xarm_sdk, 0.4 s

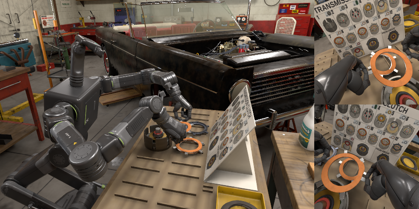R 560 -154 103, -7 36 -93, 98 -15 -13, 0, tips 14 41 106, 19 52 107, 7 44 68, -10 41 61, -21 40 55. L 583 3 104, -17 -31 -93, -98 14 14, 0, tips 17 -42 106, 19 -50 107, 7 -43 69, -10 -41 61, -21 -41 55. Base. Camera 589 -1014 642, -11 91 -40, 99 11 -3
right.set_servo_cartesian([559.8, -154.2, 103.2, -171.8, -19.7, 78.4])
right.set_gripper_position(0)
right.move_thumb(14.3, 41.4, 105.9)
right.move_index(19.1, 52.1, 107.3)
right.move_middle(6.5, 43.6, 68.2)
right.move_ring(-9.7, 41.1, 60.6)
right.move_little(-21.3, 40.3, 55.4)
left.set_servo_cartesian([582.9, 3.1, 103.9, 171.8, -19.4, -95.7])
left.set_gripper_position(0)
left.move_thumb(16.7, -42.0, 106.1)
left.move_index(19.4, -50.3, 107.1)
left.move_middle(6.6, -43.4, 68.5)
left.move_ring(-9.8, -40.9, 60.6)
left.move_little(-21.0, -40.6, 54.7)
base.move(0.0, 0.0, 0.0)

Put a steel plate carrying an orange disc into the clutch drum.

right.set_servo_cartesian([531.5, -144.5, 104.9, -170.4, -20.1, 77.7])
right.move_thumb(17.5, 42.2, 105.4)
right.move_index(18.8, 51.9, 107.1)
right.move_middle(6.4, 43.6, 68.7)
right.move_ring(-9.8, 40.4, 61.3)
right.move_little(-21.4, 40.2, 56.0)
left.set_servo_cartesian([553.7, 8.3, 105.3, 170.6, -19.2, -95.6])
left.move_thumb(17.4, -43.3, 105.4)
left.move_index(19.7, -48.8, 106.5)
left.move_middle(6.6, -43.4, 68.4)
left.move_ring(-9.8, -40.9, 60.5)
left.move_little(-20.9, -40.7, 54.6)
base.move(0.0, -0.1, 0.0)
